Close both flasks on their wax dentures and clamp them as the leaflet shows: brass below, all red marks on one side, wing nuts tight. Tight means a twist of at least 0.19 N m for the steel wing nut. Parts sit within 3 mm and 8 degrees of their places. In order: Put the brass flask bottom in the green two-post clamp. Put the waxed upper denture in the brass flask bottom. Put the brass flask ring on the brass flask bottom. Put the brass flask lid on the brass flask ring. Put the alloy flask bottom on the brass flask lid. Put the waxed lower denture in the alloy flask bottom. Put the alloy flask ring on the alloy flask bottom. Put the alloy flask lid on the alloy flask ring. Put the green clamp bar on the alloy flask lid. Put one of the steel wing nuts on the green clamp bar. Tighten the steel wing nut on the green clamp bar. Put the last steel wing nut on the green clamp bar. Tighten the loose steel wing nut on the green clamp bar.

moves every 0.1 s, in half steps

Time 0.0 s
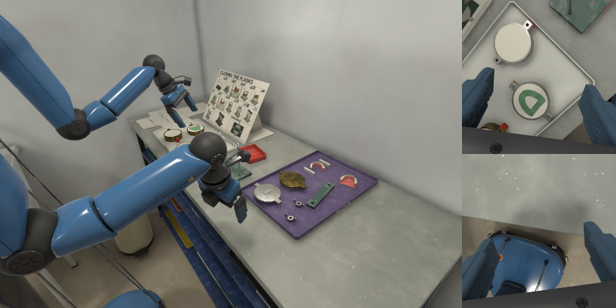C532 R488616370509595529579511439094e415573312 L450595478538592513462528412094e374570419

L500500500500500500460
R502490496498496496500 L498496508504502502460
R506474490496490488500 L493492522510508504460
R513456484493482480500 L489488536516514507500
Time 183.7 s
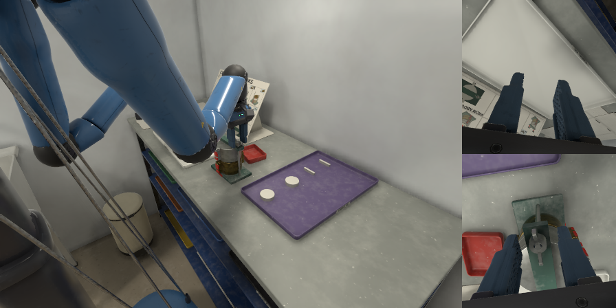C532 R497606440500600499420499440041e474561365 L426599476520591537407506536034e380573387

hold
R502500504
R508500512
R505500524
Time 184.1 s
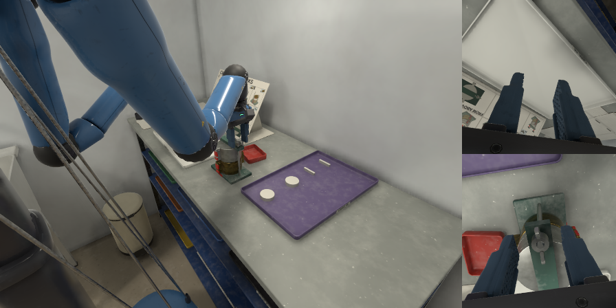C532 R498606441500600500420499440048e474560366 L426599476520591537407506536034e380573387

R499500536
R498500540
R509498536
R519498523
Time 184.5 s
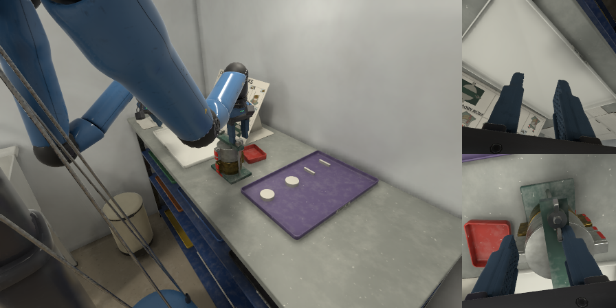C532 R499606449500600499420499440048e476555373 L426599476520591537407506536034e380573387

R532498511
R540500496
R543500480
R533500465
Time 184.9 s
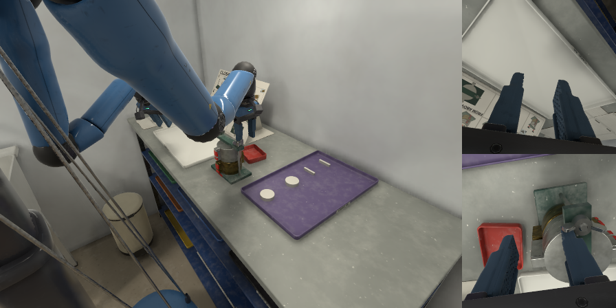C532 R506606449499600500420499440048e479554374 L425600476520591537407506536034e380573387

R524500455
R508500454
R493498462
R479500473
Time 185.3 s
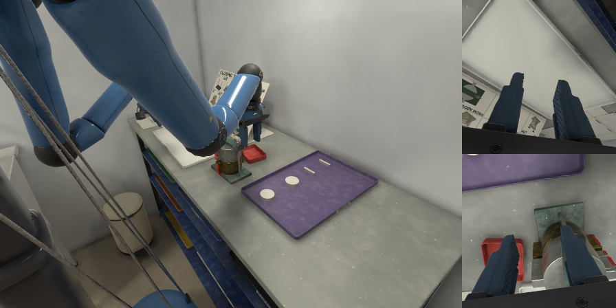C532 R509606440500600500420500441047e478559367 L426599476520591537407506536034e380573387

R466500487
R460500502
R459500520
R465500533
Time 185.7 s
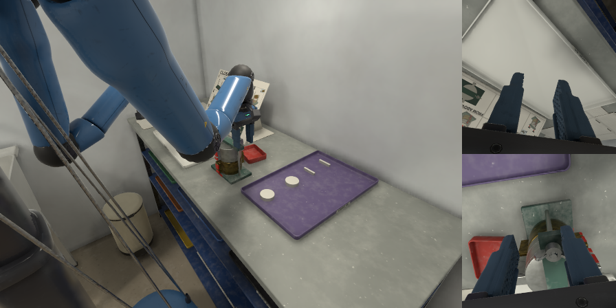C532 R501606440500600500420500440048e475560366 L426599476520591537407505536034e380573387

R474498543
R488498546
R506500540
R519500527
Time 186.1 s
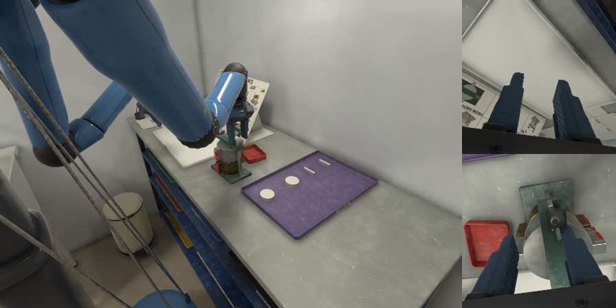C532 R498606449500600499420499440048e475555373 L425599476520591537407506536034e380573387

R532498513
R538498495
R541498480
R535500467
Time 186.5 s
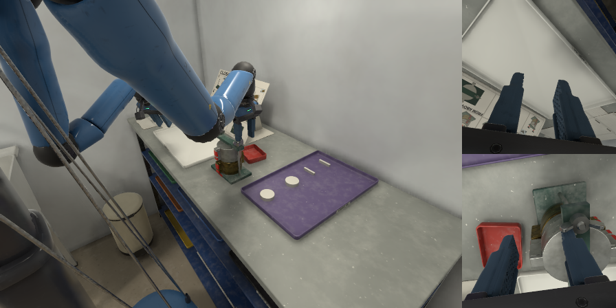C532 R505606449499600500420499440048e479554374 L425600476520591537407506536034e380573387

R530500457
R514500454
R498500460
R481500469
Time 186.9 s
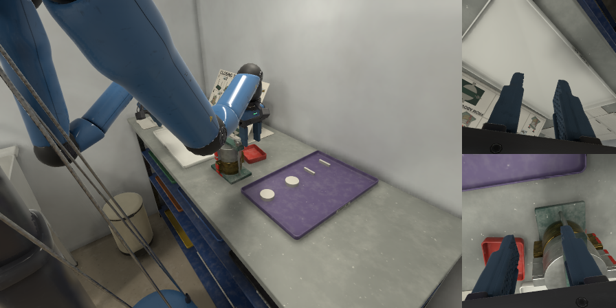C532 R509606440500600500420500441047e478559367 L426599476520591537407506536034e380573387

R469500485
R460500500
R459500516
R467500519
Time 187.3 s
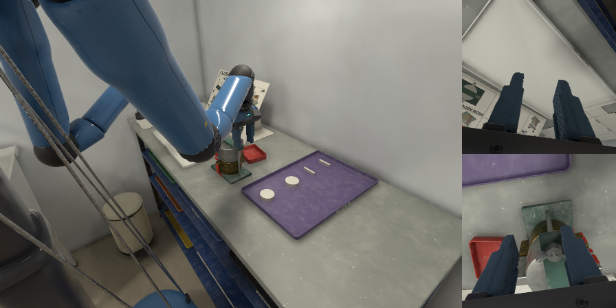C532 R502606440500600500420500440047e475560365 L426599476520591537407505536034e380573387

R481498513
hold
hold
hold
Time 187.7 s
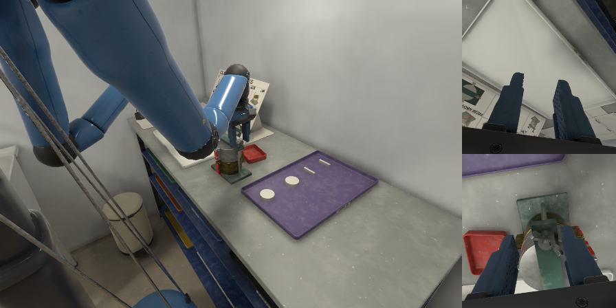C532 R499606441500600500420500440048e475560367 L426599476520591537407506536034e380573387

hold
R493500518
R489500536
R496500542
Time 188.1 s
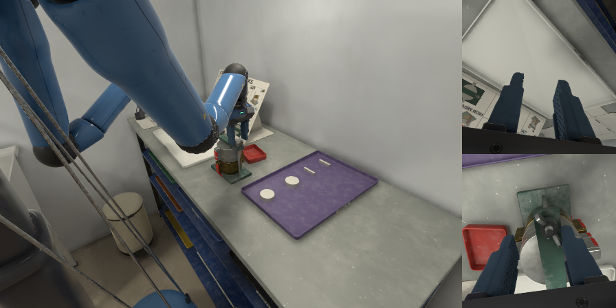C532 R498606446500600499420499440048e475558370 L426599475520591537407505536034e380573387

R509500536
R521498525
R534498511
R540498492
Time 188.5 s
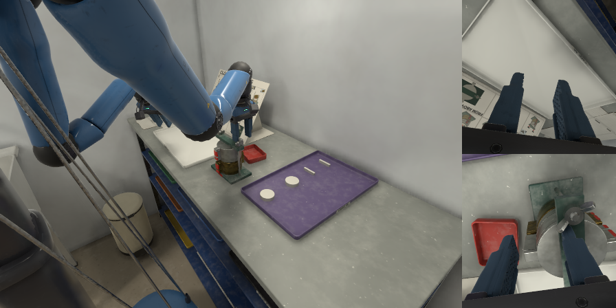C532 R503606450499600499420499440048e477553375 L425600476520591537407506536034e380573387

R541500478
R531500465
R524500457
R510500454
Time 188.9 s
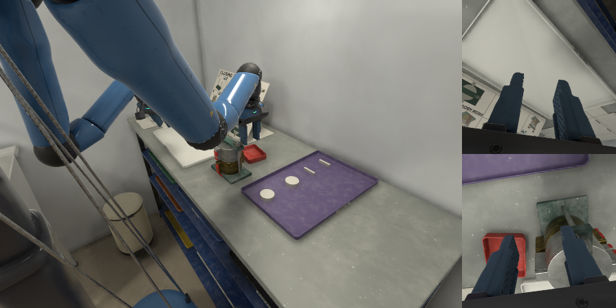C532 R509606443500600500420500441047e479556370 L426600476520591537407506536034e380573387

R496500460
R479500473
R468500487
R460500500
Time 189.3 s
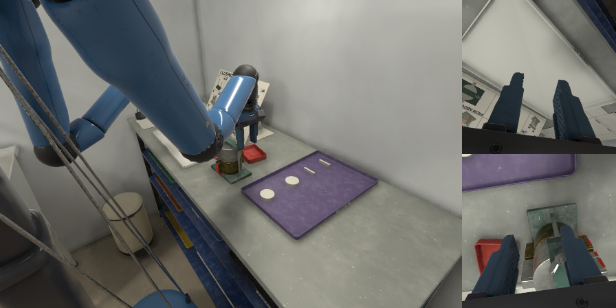C532 R505606438500600500420500441047e477560365 L426600476520591537407506536034e380573387

R459500516
R463500531
R470498541
R486498544
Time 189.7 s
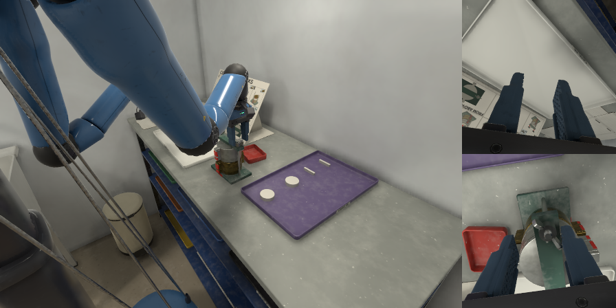C532 R498606445500600499420499440048e474558369 L426599475520591537407505536034e380573387

R502500540
R517500531
R529498517
R538498499
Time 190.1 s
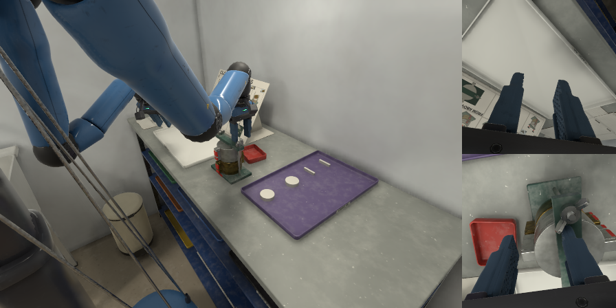C532 R502606450499600499420499440048e477553375 L425599476520591537407506536034e380573387

R541498486
R535500471
R528500459
R516500455
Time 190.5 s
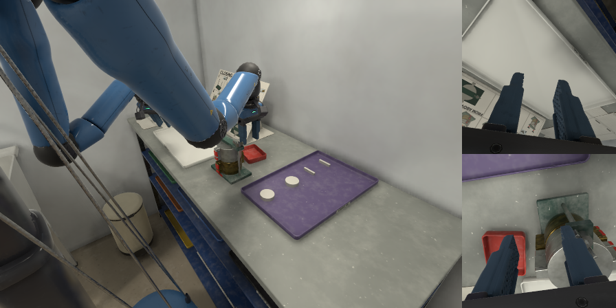C532 R509606444499600500420500441047e479556371 L426600476520591537407506536034e380573387

R506500456
R503500464
R503500472
R485500475
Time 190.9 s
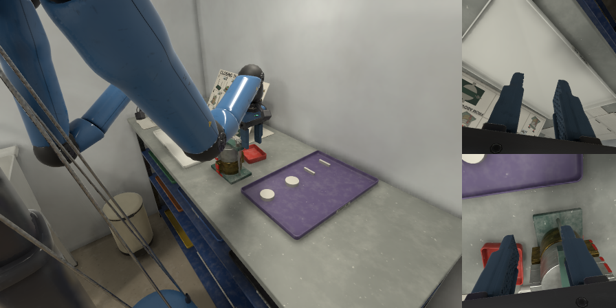C532 R509606437500600500420500440048e479560365 L426599476520591537407506536034e380573387

R463500481
R452500500
R453502520
R467502525
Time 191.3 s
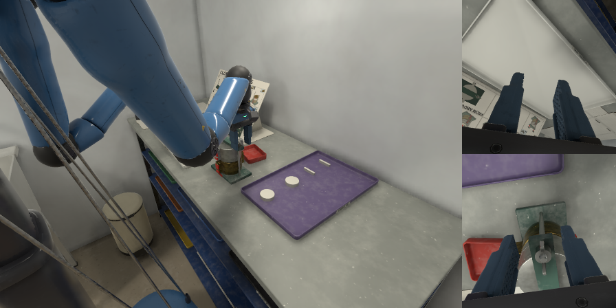C532 R499606438500600500420500440048e474562363 L426599475520591537407506536034e380573387

R479502521
R490502512
hold
hold
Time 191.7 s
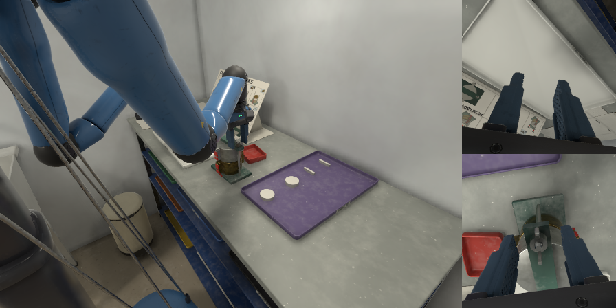C532 R498607440500600500420500440048e474561365 L426600476520591537407506536034e380573387

hold
hold
R500500500500500500460
R500500502500500500460
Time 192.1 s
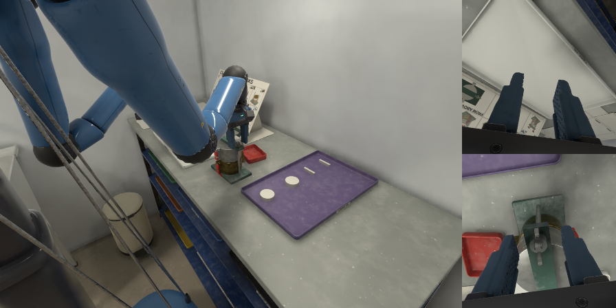C532 R498607440500600500420500440048e474561365 L426599476520591537407506536034e380573387

R500500500500500500460
R500498500500500500460
hold
hold
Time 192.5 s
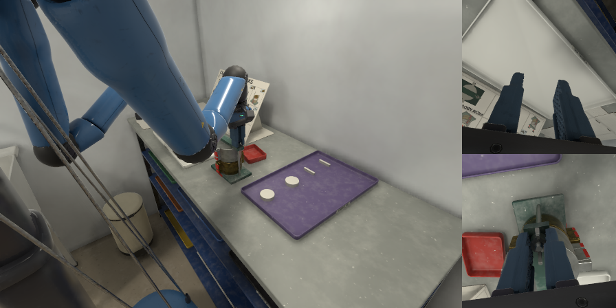C532 R498607440500600500420499440017e474561365 L426599476520591537407506536034e380573387

R500498500500506500500
R500498500500540500500
R500500500500574500500
R500500500500588500500
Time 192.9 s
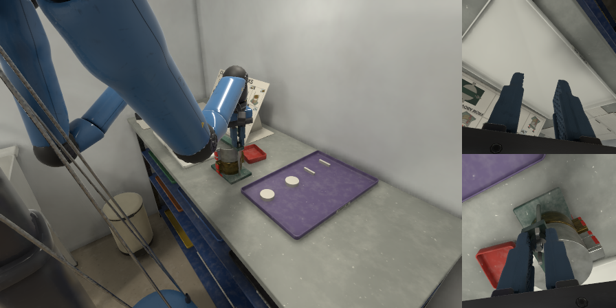C532 R498607440500600500403500475016e474561365 L426599476520591537407506536034e380573387

R500500500500592500500
R500500500500592500500
R500500500500590500500
R500500500498590500500
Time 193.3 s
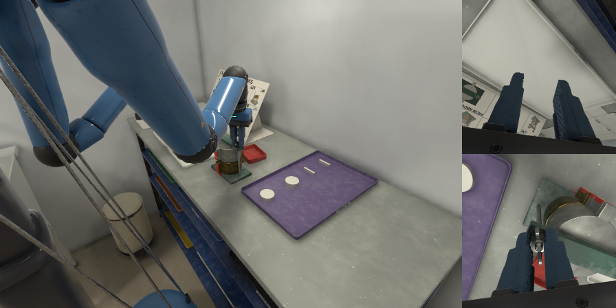C532 R498607440499600500410500544016e474561365 L426599476520591537407506536034e380573387

R500500500498592500500
R500500500500592500500
R500500500500590500500
R500500500500592500500
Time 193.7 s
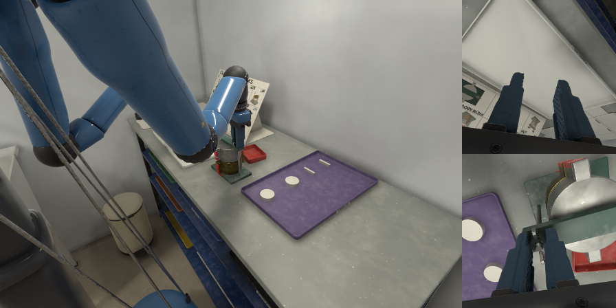C532 R498607440499600500460500591017e474561365 L426599476520591537407506536034e380573387

R498500500500590500500
R498500500500574500500
R500500500500556500500
R500500500500532500500
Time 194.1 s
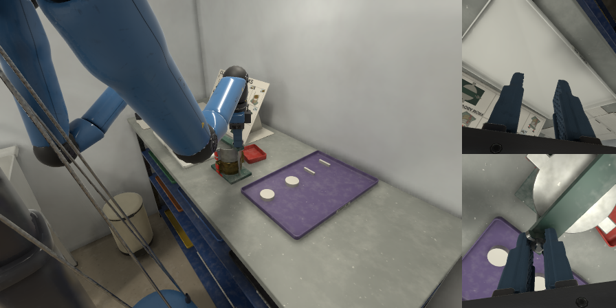C532 R498607440499600500508500600016e474561365 L426599476520591537407506536034e380573387

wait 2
R500500500500502500540
R500500500500502500540
R500500500500502500540
R500500500500502500540
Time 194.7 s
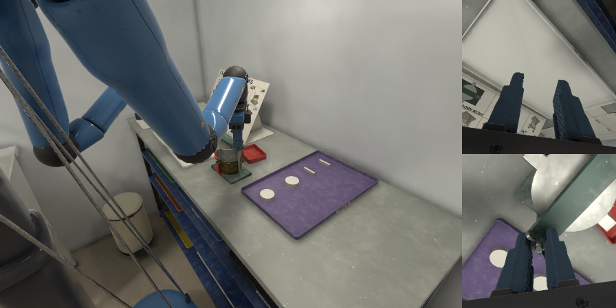C532 R498607440499600500510500600025e474561365 L426599476520591537407506536034e380573387

R500500500500502500540
R500498500500502500527
hold
hold
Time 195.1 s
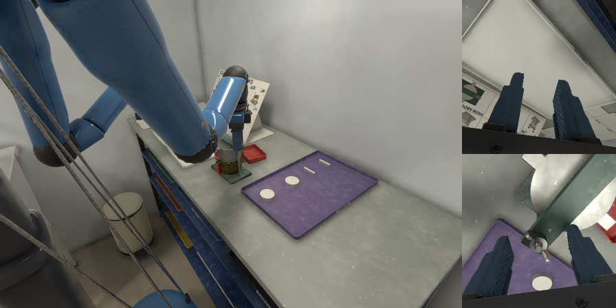C532 R498607440499600500511500599059e474561365 L426599476520591537407506536034e380573387

R500496500
R500478500
R498460498
R496450492508500496500
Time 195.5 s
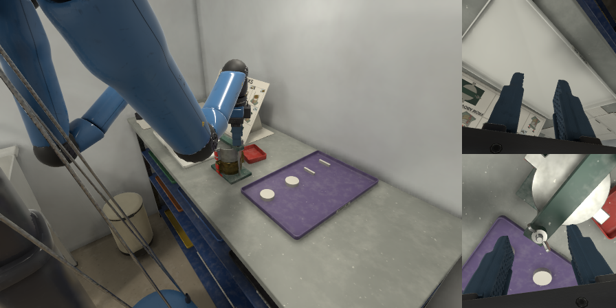C532 R498601440500600501511499599059e474560365 L426599476520591537407506536034e380573387

R495450484518500493500
R493470476526500491500
R491488470532500489500
R489496468534500489500
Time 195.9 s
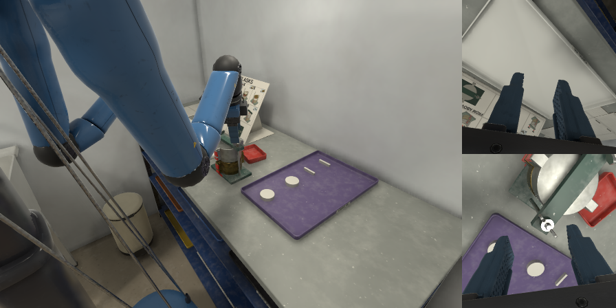C532 R496595434507597523510477597059e470567353 L426599476520591537407506536034e380573387

R487496463532500489500
R482496445524500491500
R477494429518500495500
R478496435510500498500
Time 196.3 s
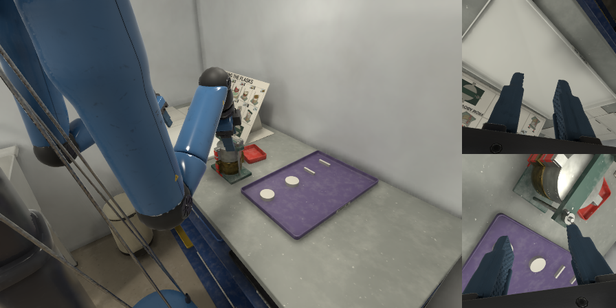C532 R492594421512591539508460591059e463573331 L426599476520591537407506536034e380573387

R484498453504500498500
R493500476
hold
hold
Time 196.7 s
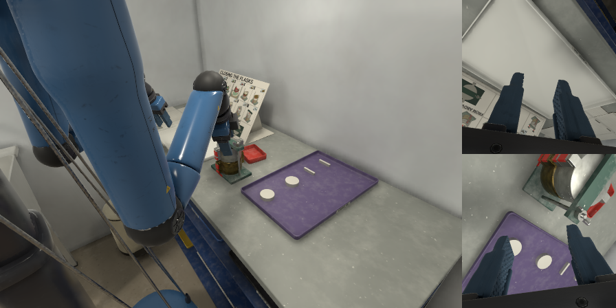C532 R490594417513591540508459591059e460574324 L426599475520591537407506536034e380573387

R500500502
hold
hold
hold
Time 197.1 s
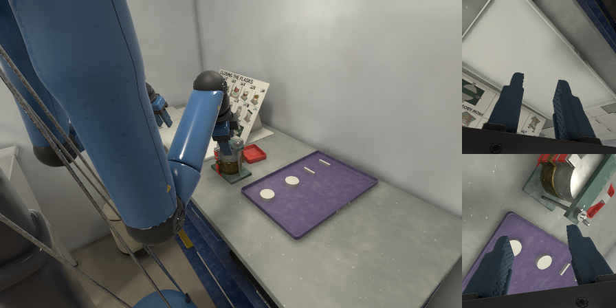C532 R490594417513591540508459591059e461574324 L426599476520591537407506536034e380573387

hold
hold
hold
hold
hold
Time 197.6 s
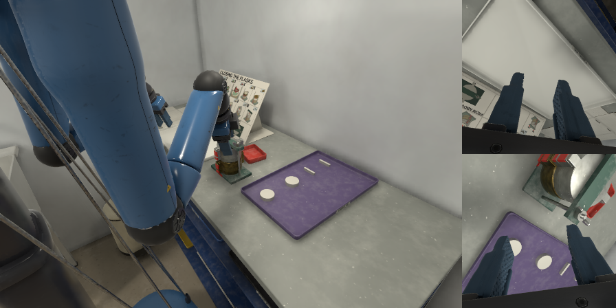C532 R490594417513591540508459591059e461574324 L426599476520591537407506536034e380573387

hold
hold
hold
hold
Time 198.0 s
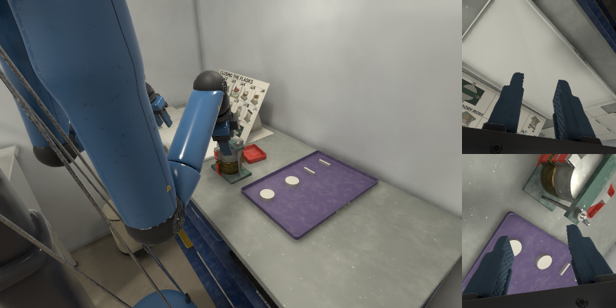C532 R490594417513591540508459591059e461574324 L426599476520591537407506536034e380573387

done
